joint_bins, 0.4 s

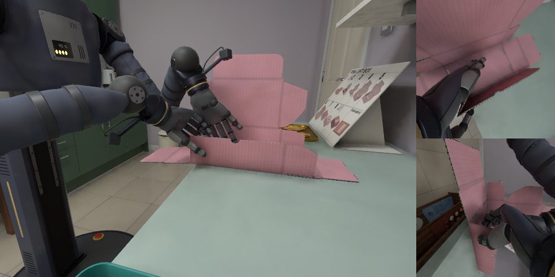R joints 34 37 -57 116 -135 43 123, 500 -19 839, 73 16 -67, -22 98 -1, 27, tips 15 26 125, 21 67 125, 4 68 125, -12 83 121, -28 74 109. L joints 35 3 -40 102 10 -102 142, 561 -14 875, 45 -65 -62, -18 -74 65, 29, tips 55 -104 74, 27 -143 97, 4 -154 102, -18 -145 98, -40 -123 85. Torso joints 655. Base. Camera 633 -507 1011, -22 94 -27, 97 23 1

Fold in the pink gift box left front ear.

123 130 130 135 124 130 131 67 128 128 128 128 128 128 128 128 128 128 128 128 128 128 128 128 128 128 128 128 128 128 76 128 128 128 128 128 128 128 128 128 128 127 127 128 128 128 128 128 128 128
